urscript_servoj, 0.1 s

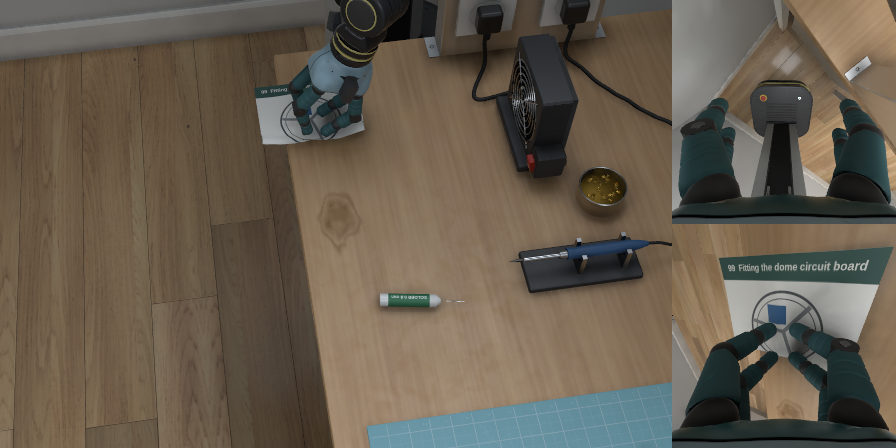R joints -39 45 8 90 -148 71 135, 160 -541 19, -25 -26 -93, 65 67 -36, 12, tips 18 -15 131, 19 13 130, -19 13 130, -19 -15 131. L joints 5 -8 -40 90 -3 -99 130, 347 -17 101, 0 0 -100, 0 -100 0, 112, tips 19 66 131, 19 -66 131, -19 -66 131, -19 66 131. Torso joints 832. Camera 732 -1248 1121, -33 44 -83, 80 60 -1
servoj([-0.6741, 0.7899, 0.1399, 1.5720, -2.5905, 1.2442, 2.3571]) # right
rq_move(227) # right
set_thumb([0.018, -0.015, 0.131]) # right
set_index([0.019, 0.013, 0.130]) # right
set_middle([-0.019, 0.013, 0.130]) # right
set_ring([-0.019, -0.015, 0.131]) # right
servoj([0.0793, -0.1404, -0.6905, 1.5704, -0.0584, -1.7217, 2.2628]) # left
rq_move(0) # left
set_thumb([0.019, 0.066, 0.131]) # left
set_index([0.019, -0.066, 0.131]) # left
set_middle([-0.019, -0.066, 0.131]) # left
set_ring([-0.019, 0.066, 0.131]) # left
set_torso([0.832])

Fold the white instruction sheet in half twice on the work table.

servoj([-0.4901, 0.7815, 0.0117, 1.5266, -2.6669, 1.3681, 2.4100]) # right
rq_move(215) # right
set_index([0.019, 0.019, 0.132]) # right
set_middle([-0.019, 0.017, 0.132]) # right
set_ring([-0.019, -0.015, 0.132]) # right
servoj([0.0799, -0.1412, -0.6902, 1.5689, -0.0579, -1.7218, 2.2626]) # left
